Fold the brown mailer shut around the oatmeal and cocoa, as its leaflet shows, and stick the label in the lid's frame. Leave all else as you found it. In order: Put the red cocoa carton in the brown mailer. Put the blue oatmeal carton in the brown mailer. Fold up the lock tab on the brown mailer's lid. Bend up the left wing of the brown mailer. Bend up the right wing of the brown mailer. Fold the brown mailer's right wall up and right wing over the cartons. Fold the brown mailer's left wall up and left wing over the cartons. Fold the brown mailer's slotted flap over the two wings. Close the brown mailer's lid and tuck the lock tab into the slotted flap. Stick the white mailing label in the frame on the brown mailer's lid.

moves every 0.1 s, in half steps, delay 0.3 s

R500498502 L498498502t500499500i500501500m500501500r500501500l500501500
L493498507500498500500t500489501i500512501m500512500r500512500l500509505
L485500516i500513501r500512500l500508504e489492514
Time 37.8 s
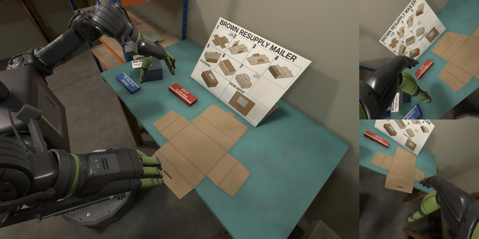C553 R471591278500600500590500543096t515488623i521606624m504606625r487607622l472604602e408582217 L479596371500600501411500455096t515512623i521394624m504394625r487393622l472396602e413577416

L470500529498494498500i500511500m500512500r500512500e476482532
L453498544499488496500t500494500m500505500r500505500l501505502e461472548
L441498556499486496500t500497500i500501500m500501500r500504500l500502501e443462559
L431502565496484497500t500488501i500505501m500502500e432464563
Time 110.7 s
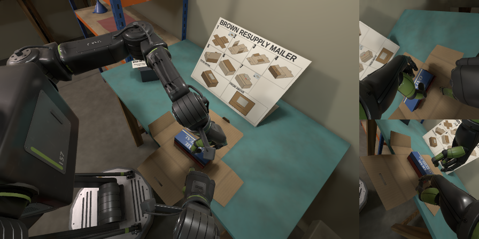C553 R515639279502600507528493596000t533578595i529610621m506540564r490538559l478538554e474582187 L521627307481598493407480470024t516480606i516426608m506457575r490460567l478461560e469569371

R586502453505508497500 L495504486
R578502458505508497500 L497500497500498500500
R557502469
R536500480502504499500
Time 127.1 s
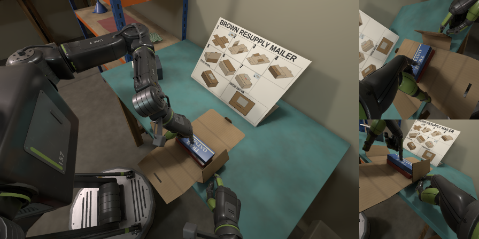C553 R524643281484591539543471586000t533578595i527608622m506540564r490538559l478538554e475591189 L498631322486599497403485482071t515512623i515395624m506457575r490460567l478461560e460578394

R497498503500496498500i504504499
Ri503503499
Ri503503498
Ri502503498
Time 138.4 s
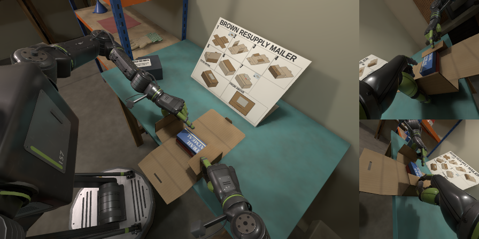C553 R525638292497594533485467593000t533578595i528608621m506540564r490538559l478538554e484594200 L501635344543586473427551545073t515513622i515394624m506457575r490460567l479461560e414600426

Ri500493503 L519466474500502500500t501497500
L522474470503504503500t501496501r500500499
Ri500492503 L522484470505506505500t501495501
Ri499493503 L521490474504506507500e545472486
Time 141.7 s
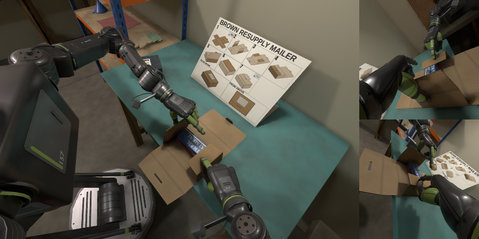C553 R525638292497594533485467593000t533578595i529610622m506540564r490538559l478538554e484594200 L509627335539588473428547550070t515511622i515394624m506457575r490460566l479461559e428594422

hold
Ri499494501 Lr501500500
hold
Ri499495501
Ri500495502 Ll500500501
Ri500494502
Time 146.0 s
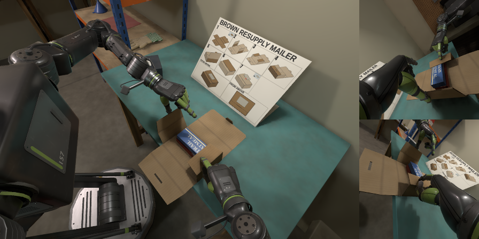C553 R525639292497594533485467593000t533578595i529610621m506540564r490538559l478538554e484594200 L501619345545585472428553545071t515512623i515394624m506457575r490460566l479461560e414590428

hold
hold
Ri499492503
hold
hold
Ri499493503
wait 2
L503492495
Ri500493502 L507486489502500500500
L518484478503502503500
L527486465505504505500
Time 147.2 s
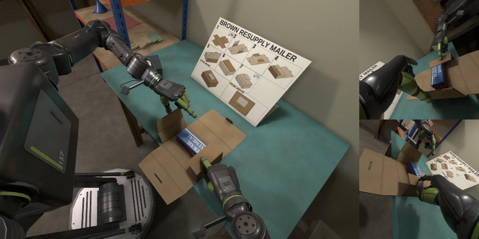C553 R525639292497594533485467593000t533578595i529610622m506540564r490538559l478538554e484594200 L501618344544585472428553545072t515512623i515394624m506457575r490460566l479461560e415590428

L530492460504506507500
L531498458504508507500e560482474
L528504462506508508500e556480473
L525508465508508508500e552480472
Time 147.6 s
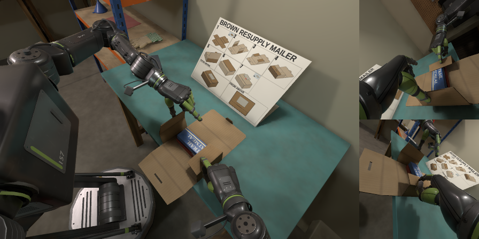C553 R525639292497594533485467593000t533578595i529610621m506540564r490538559l478538554e484594200 L507616338540587473427548549072t515512623i515394624m506457575r490460566l479461560e425588424

L523514466508508510500
L522516468508508510500t501499500
Ri499493502 L519516474508508510500
L514520479508508510500
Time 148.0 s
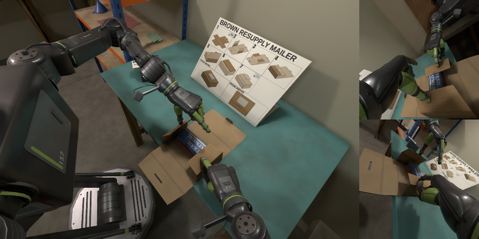C553 R525639292497594533485467593000t533578595i529610621m506540564r490538559l478538554e484594200 L512619330532592476427540556072t514513623i515394624m506457575r490460566l479461560e437584418

L508520483510508511500
Ri499493503 L503520488510508511500
L499518496510506511500
Ri499492503 L496520501508506508500
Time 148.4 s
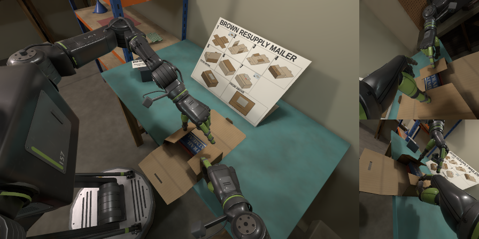C553 R525639292497594533485467593000t533578595i529610621m506540564r490538559l478538554e484594200 L516623325523595480428530563071t515512623i515394624m506457575r490460566l479461560e445581412

L495518503507504506500
L495518505505502505500
R498506500 L495516503503500505500
L497514503503500503500
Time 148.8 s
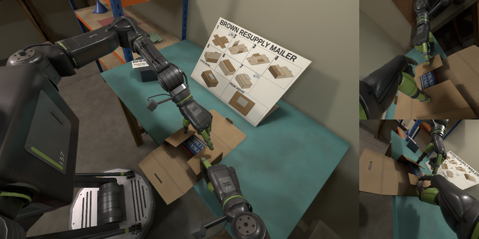C553 R525639292497594533485467593000t533578595i529610621m506540564r490538559l478538554e484594200 L515627324515598486429521568070t515511623i515394624m506457575r490460566l479461560e447579410

L497510503t501502499
L497510503
Lt501501499
Ri499491503 Lt501499500
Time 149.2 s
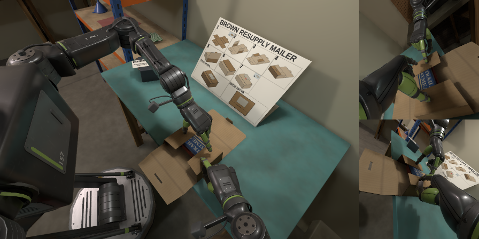C553 R525639292497594533485467593000t533578595i529610621m506540564r490538559l478538554e484594200 L515629325512599489429517569070t515510623i515394624m506457575r490460566l479461560e448579409

Lt502497501
hold
hold
hold
Ri500491502
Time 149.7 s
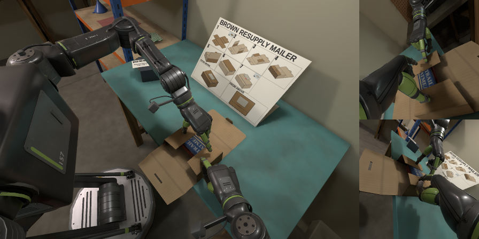C553 R525639292497594533485467593000t533578595i528610621m506540564r490538559l478538554e484594200 L515629325512599489429516569069t516509623i515394624m506457575r490460566l479461560e449579409

Lt501499500
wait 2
Ri499490503
Lt500499500
hold
L500506502
Ri499490504 L500500502
L499496504497502497500
Ri500491504 L498492508497504497500
R499504498 L498496510498506500500
R499500498 L498506508501506502500
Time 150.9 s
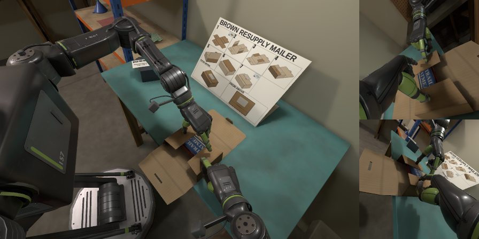C553 R525639292497594533485467593000t533578595i529610621m506540564r490538559l478538554e484594200 L515629325512599489429516569068t516508623i515394624m506457575r490460566l479461560e448579409

R501498496 L499516504505506503500t498500500
R504498493i499490502 L500518502507504504500e508496492
R507500489 L500520502509500506500e511490488
R504504493 L500528502512500511500t496501499e517496482
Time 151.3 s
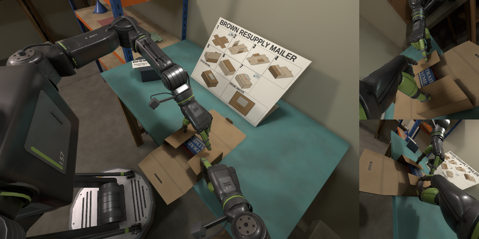C553 R526638291497594533485467593000t533578595i529609622m506540564r490538559l478538554e484593200 L514629326510599489432514572066t518507623i515394624m506457575r490460566l479461560e448578409

R500508498i500496501e499494498 L500532502512500511500
R498508500i501496501 L499530504508500508500t496500500
Lt496500500
Ri501496502
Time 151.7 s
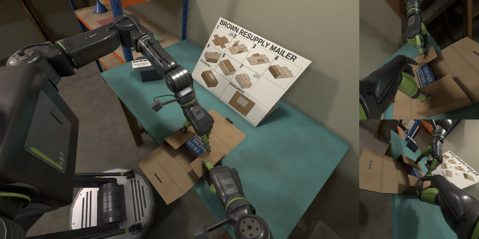C553 R527638290497594533485467593000t533578595i528607622m506540564r490538559l478538554e484593199 L515631326502600498432503573067t517508623i515394624m506457575r491460566l479461560e453575404

Ri501495502
Ri501495502 Lt496499500
Ri501496501
Lt495499500
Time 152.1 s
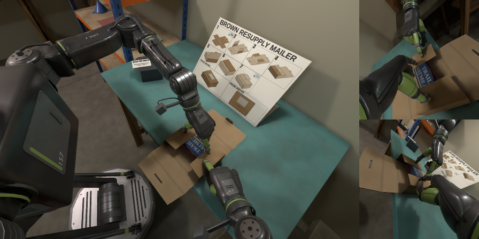C553 R527638290497594533486467593000t533578595i529609622m506540564r490538559l478538554e484593199 L515632325498600501432498573068t516508622i515394623m506457575r490460566l479461560e454574403

hold
Li500501500
Ri501496501
hold
Ri501497501
Ri501496502
Lt494499500i500503501
Ri501496502 Li500505501
Li500506502
Li500507502
R497500503i501497501 L498522508i500508503
R495494503 L499522506i501509503
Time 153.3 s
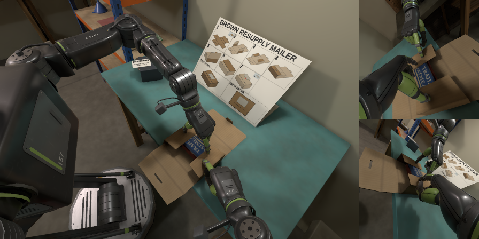C553 R527638290497594533485467593000t533578595i529610622m506540564r490538559l478538554e484593200 L515632325499600501431498573067t516508623i515396623m506457575r490460566l479461560e454574403

R484486504500500502500 L501522504499502498500i501509502
R470480505501502502500i500498500 L501522504t494498500
R449482516501508502500i499501499 L499522504t493498500
R429490530498514501500i499503499
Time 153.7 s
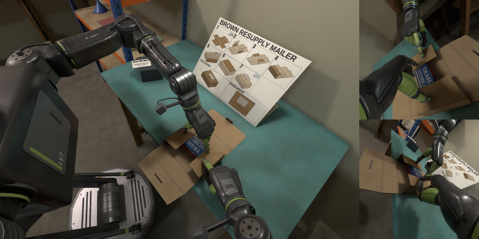C553 R525637290496595532485467593000t533578595i530607622m506540564r490538559l478538554e484592199 L515632325499600500432499573066t516509623i515399625m506457575r490460566l479461560e454575402

R429500538498514501500 L496520507i500507502
R439512540498512500500 L498516508503502503500i501507502
R458520535498508500500 L498512508505502503500
R474520529e510498511 L499508506505500503500i501508502
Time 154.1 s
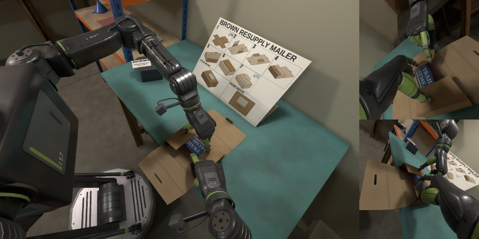C553 R512635296498595532494468595000t533578595i529610622m506540564r490538559l478538554e481590194 L515632324500600500432500573066t516510623i515400625m506457575r491460566l479461560e454575402

R483514520e510496511 L497506503t499499500
R483504518 L497508505503500503500t500499500
R483498518 Lt501499500
R483498518i501502499 Lt502499500
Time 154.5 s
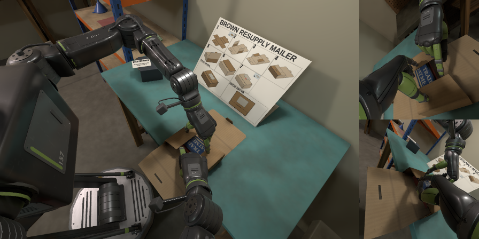C553 R506639302499595531497469595000t533578595i528609622m506540564r490538559l478538554e482589196 L516631325499600502432498573064t511508623i516401626m506457575r491460566l479461560e454574402

R484498517 L497512505t503499500i499506501
R487498511i502504498 L497516503500500500500t503499501
R492498506 L495520505498500500500t504499501i499505501
R497498505i503505498 L495524505498498500500
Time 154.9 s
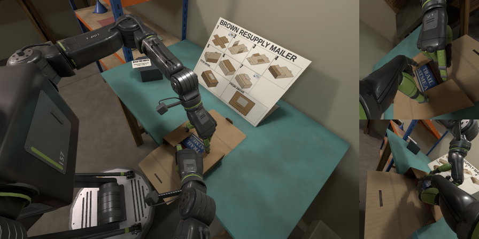C553 R503640305499595531497469595000t533578595i527607622m506540564r490538559l478538554e484589198 L516631325499600502432498574066t512509622i516401626m506457575r490460566l479461560e454574402

L497522505500498500500t504496501
Ri502505498 Lt504497501
L497522503
Ri502505498 Li499505501
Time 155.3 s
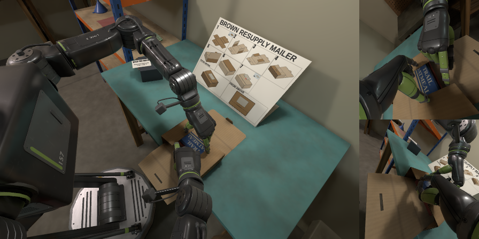C553 R502639306499595531497469595000t533578595i529608622m506540564r490538559l478538554e484589198 L516632325501600499432501574067t514511622i516400626m506457575r490460566l479461560e453576403

hold
Ri502506498 Lt504497500i499504500
hold
Li498504500
Ri501506497 Lt505496501
Ri501507497 Lt504496501i498505501
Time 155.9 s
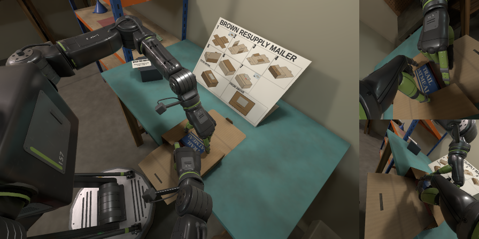C553 R502640306499595531497469595000t533578595i529609622m506540564r490538559l478538554e484589198 L516632325501600499433502574068t515511622i516400625m506457575r490460566l479461560e453576403

Li499507501
Li498507502
Li499508502
Li499509502
hold
Ri502507497
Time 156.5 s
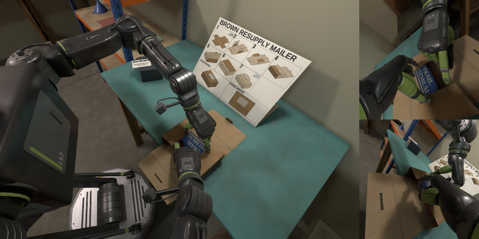C553 R502640306499595531497469595000t533578595i529609622m506540564r490538559l478538554e484589198 L516632325501600499433501574067t515511622i515401625m506457575r490460566l479461560e454576403

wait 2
R502498499 L497516503505498505500t503493502i499511502
R505498495 L500512500507498506500
R505500495i500501499 L500510500
R503500497i499498501 L499512504505498505500
R500498498i499497501 L499516506501498502500t501500500
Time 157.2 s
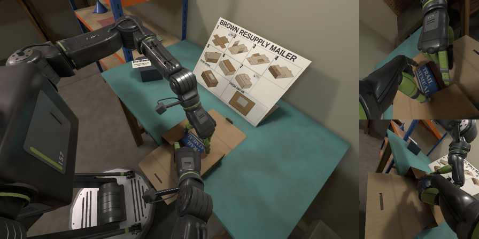C553 R502639306499595531497469595000t533578595i530615619m506540564r490538559l478538554e484589198 L516631324501600500433501574063t517507623i515402626m506457575r490460566l479461560e454575402

R500498500i499497501 L497520505500498500500t498504500
Ri499496502 L494520507t497504500
Lt497504499i500506501
L496520507t497503498
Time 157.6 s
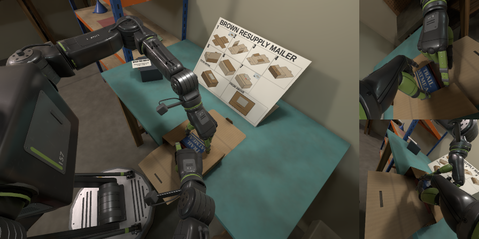C553 R503640305499595531497469595000t533578595i529613620m506540564r490538559l478538554e483589198 L516631324501600499433502574058t518504624i515406627m506457575r491460566l479461560e454576402

Lt497503498i501506501
L496520507t497502499
Lt498499500i501505501
Lt498497501
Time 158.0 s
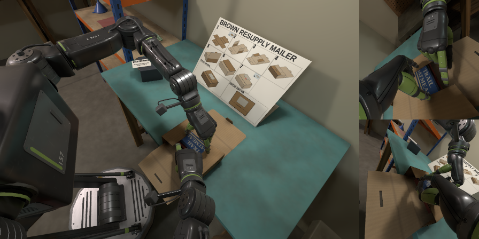C553 R503640305499595531497469595000t533578595i529610621m506540564r490538559l478538554e483589198 L516631324502600498432502574062t516508623i514406627m506457575r490460566l479461560e454576402

R500500502 Lt498495501i501505501
Li501505501
Li501504501
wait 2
Li500504500
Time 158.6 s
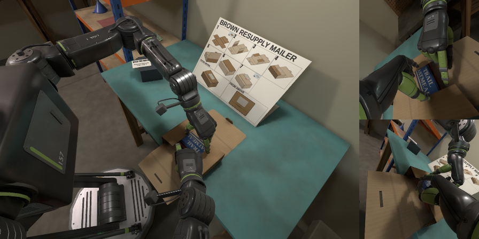C553 R503640305499595531497469595000t533578595i529610621m506540564r490538559l478538554e484589198 L516631324501600499432502573061t516507624i515404627m506457575r490460566l479461560e454576402

Lt497497500i500503500
hold
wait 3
Li501505501
Li501506501
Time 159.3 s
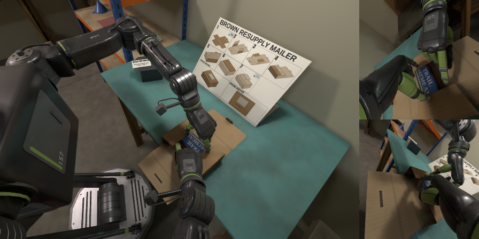C553 R503640305499595531497469595000t533578595i529610621m506540564r490538559l478538554e484589198 L516631324501600499432502573061t515506623i515404626m506457575r490460566l479461560e454576402

hold
Li501507501
hold
Li501508502
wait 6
Li500507501
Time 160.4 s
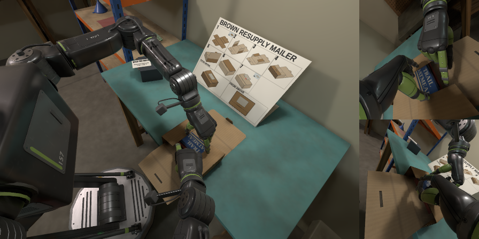C553 R503640305499595531497469595000t533578595i529610621m506540564r490538559l478538554e483589198 L516631324501600499432502573060t515506624i515404627m506457575r491460566l479461560e454576402

Li500506501
hold
hold
Li501505501
hold
hold
Li501504501
hold
hold
Li500504500
Lt498498500i500503500
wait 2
R502498500 Lt499499500
R505490495 Li500505501
R507484487500498498500
R509484471505488495500 Lt500499500i501506501
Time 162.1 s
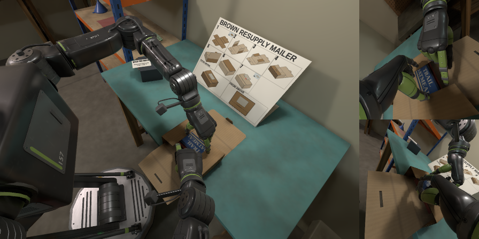C553 R503640305499595531497469595000t533578595i529610621m506540564r490538559l478538554e483589198 L516631324501600499432501573061t515506623i515403626m506457575r490460566l479461560e454576402

R509488455510480492500
R508494444513474489500 Li501507501
R507500440514470487500 Lt500498500
R509500440516468485500 Li500508502
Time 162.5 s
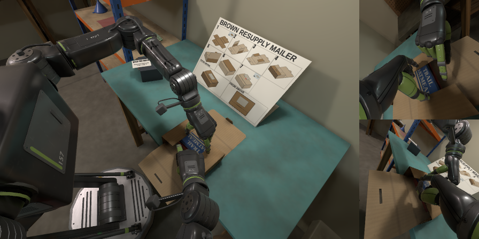C553 R505637300500594534490466594000t533578595i529610621m506540564r490538559l478538554e479591193 L516631324501600499432502574061t515506623i515404626m506457575r490460566l479461560e454576402

R509500440516468485500e476504480
R506504442516470483500 Lt500497501
R499506444515470483500
R482516456513472481500 Lt501498501
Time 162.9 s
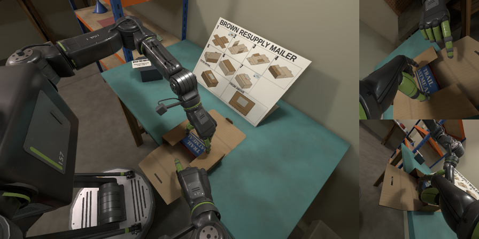C553 R507636287501590544466458584000t533578595i529610621m506540564r490538559l478538554e473593188 L516631324501600499432502574061t515506623i515404626m506457575r490460566l479461560e454576402

R466524469514476477500 Lt501498500i500506501
R454530476513478472500 Li500505501
R451532482513480472500 Li500504500
R456540487512482476500
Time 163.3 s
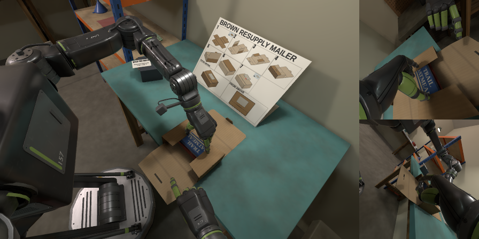C553 R504639276503584555443456570000t533578595i529610621m506540564r490538559l478538554e467594184 L516631324502600499432502574061t515507624i515405627m506457575r490460566l479461560e454576402

R467548492511486482500 Lt502498500i500504500
R483550502507492487500 Lt502498501
R499546512504498493500
R514530520e519514515 Lt503498501i501505501
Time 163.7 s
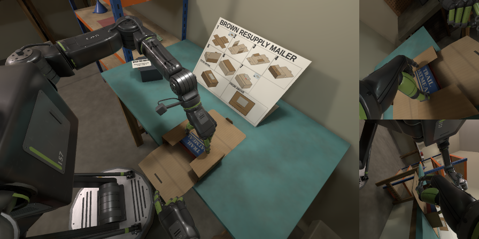C553 R495647272510577563426463556000t533578595i529610622m506540564r490538559l478538554e462595180 L516631324501600499432502574061t515506623i515404626m506457575r490460566l479461560e454576402

R523508524500500500500 Lt503499500i501506501
R521488522
R513476515 Li501507502
R508464510 Li500508501
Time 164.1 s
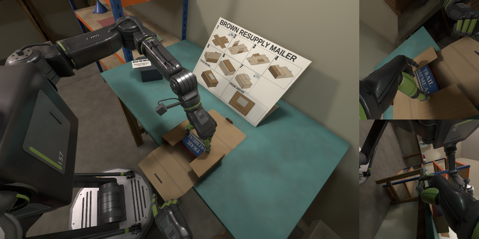C553 R496655275513574566423465554000t533578595i529610621m506540564r490538559l478538554e465599183 L516631324501600499433502574061t516506624i515404626m506457575r490460566l479461560e454576402

R508454508500504502500t499500500 Li500508501
R510446509497508503500i497498501 Li500508501
R514442512495510505500i496498501
R520440517494512509500i496497501 Lt502498500
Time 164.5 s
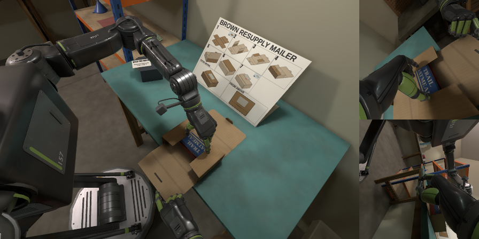C553 R498649277512574566423465553000t533578595i531611621m506540564r490538559l478538554e466597183 L516631324502600499433502574060t516506623i515405626m506457575r490460566l479461560e454576402

R527442523491516510500t500500499i496497501
R532448529491520512500i496497501
R536454531491522512500i496497501 Lt502499500
R539464534489522512500
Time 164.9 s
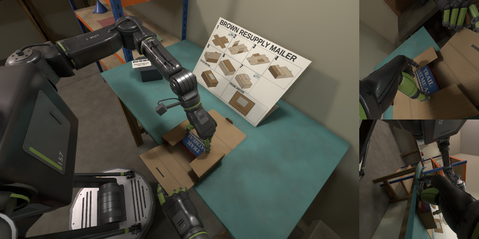C553 R501637279513577562428464560000t532578595i530611621m506540564r490538559l478538554e468594184 L516631324502600499433502574060t516506623i515404626m506457575r490460566l479461560e454576402

R543472535489524512500i497498501e530488522 Li501508502
R541480535490524508500e528486521
R539488534488524505500i494498501
R535498533489524503500i494497501 Li501507501
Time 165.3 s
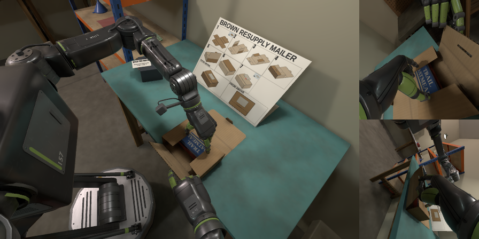C553 R509628285514583555441462572000t532578594i530610621m506540564r490538559l478538554e473592188 L516631324502600499433502574060t516506623i515404626m506457575r490460566l479461560e454576402

R534510531490522500500i489497502 Li501506501
R529522526492516498500 Li501505501
R525524523493512496500i493496502 Li501505501
R520528517 Li500504500
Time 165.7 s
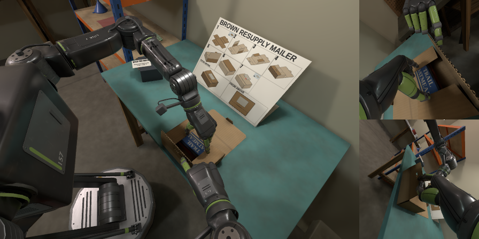C553 R517626292518587546454466582000t532578594i531610621m506540564r490538559l478538554e479591193 L516631324502600499432502574060t516506623i515405627m506457575r491460566l479461560e454576402

R516530512496506499500
R510526509i496496501 Li500503500
R509520506 Li501504501
R505514503
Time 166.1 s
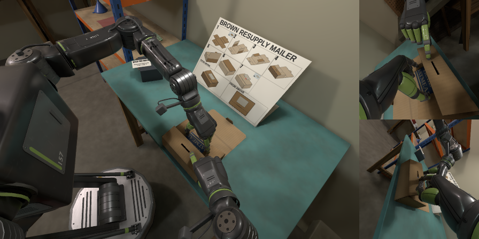C553 R521631295521589541458470586000t532578594i527611621m506540564r490538559l478538554e482592196 L516631324502600499432502574060t516505623i515404626m506457575r490460566l479461560e454576402

Ri498495502 Li501505501
Li501506501
hold
Ri499495502
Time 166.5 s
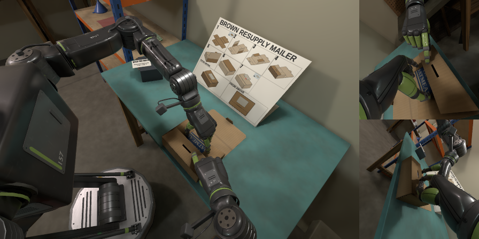C553 R522634296521589541459470586000t532578594i525611621m506540564r490538559l478538554e482593197 L516631324501600499432502574060t516505623i515404626m506457575r490460566l479461560e454576402

Ri500494502 Li500507501
hold
Ri500494502
Ri501494502 Li501508502
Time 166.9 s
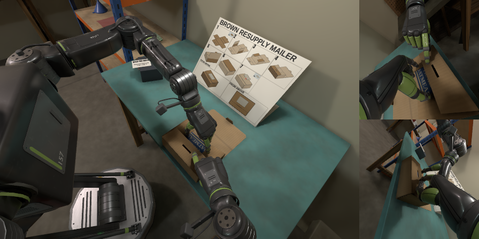C553 R522634296521589541459470586000t532578594i525611621m506540564r490538559l478538554e482593197 L516631324502600499432502574060t517505623i515404626m506457575r491460566l479461560e454576402

Ri501494502
Ri502494502
hold
R497498495i502494502 Li500507501
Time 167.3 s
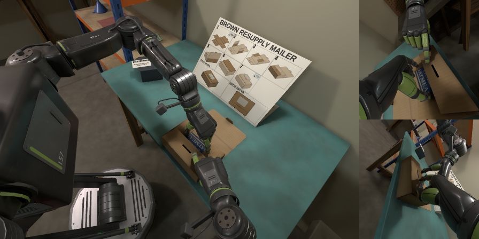C553 R522634296521589541460470586000t532578594i527610621m506540564r490538559l478538554e482593197 L516631324502600499433502574060t517505623i515404626m506457575r490460566l479461560e454576402

R490488489500498500500 L495518505i500506501
R476476480502494499500 L494518507i500505501
R463470468507490498500e471486466 L494518507
R449478455511482497500e459492457 Li500504500
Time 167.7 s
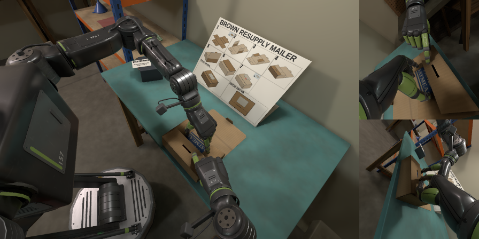C553 R522633296521589541460470586000t532578594i528610621m506540564r490538559l478538554e482593196 L516631324502600499432502574060t517506623i516405627m506457575r490460566l479461560e454576402

R439494446514474495500e450498453
R444514453511474497500i500499500 Li500503500
R463532468509482496500i500501500
R488530491502492499500i500504499 Li500505501
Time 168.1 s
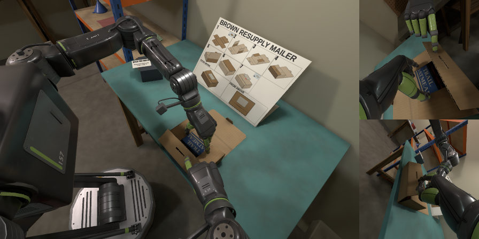C553 R513628288519585549451465580000t532578594i529606623m506540564r490538559l478538554e473591187 L516631324501600499433502574060t517505623i516404626m506457575r490460566l479461560e454576403

R513510515495504503500i499504499
R530496530490514506500i499503499 Li500506501
R535490535488520505500 Li500507501
R533494533489520503500
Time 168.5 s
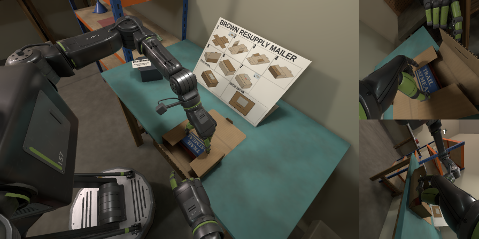C553 R508633283515582555442463573000t533578594i529607622m506540564r490538559l478538554e471593186 L516631324501600499433501574060t517505623i515403626m506457575r490460566l479461560e454576403

R528502530487518501500 Li500508502
R521510522490516500500 Li500508502
R515518514492510498500 L494518507i500509502
R508524508
